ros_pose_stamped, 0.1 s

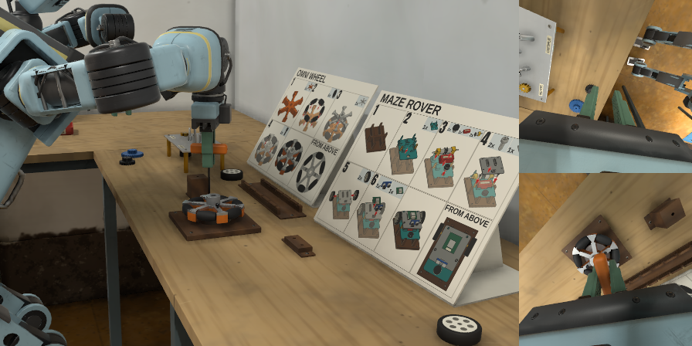R 397 -375 127, 1 -1 -100, 58 81 0, 15. L 374 79 162, 0 0 -100, -100 3 0, 26. Base. Camera -154 -1483 430, 50 83 -26, 86 -51 2
right_pose: {position: {x: 0.3974, y: -0.3745, z: 0.1274}, orientation: {x: 0.306, y: 0.952, z: -0.001, w: 0.004}}
right_gripper: {position: 0.0149}
left_pose: {position: {x: 0.3737, y: 0.0794, z: 0.1616}, orientation: {x: -0.698, y: 0.716, z: -0.002, w: 0.000}}
left_gripper: {position: 0.0265}
base: {forward: 0.0000, left: 0.0000, turn_left: 0.000}

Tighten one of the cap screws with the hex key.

right_pose: {position: {x: 0.3977, y: -0.3745, z: 0.1264}, orientation: {x: 0.539, y: 0.843, z: -0.002, w: -0.001}}
right_gripper: {position: 0.0002}
left_pose: {position: {x: 0.3738, y: 0.0795, z: 0.1618}, orientation: {x: -0.698, y: 0.716, z: -0.002, w: 0.000}}
base: {forward: 0.0000, left: -0.0002, turn_left: 0.000}
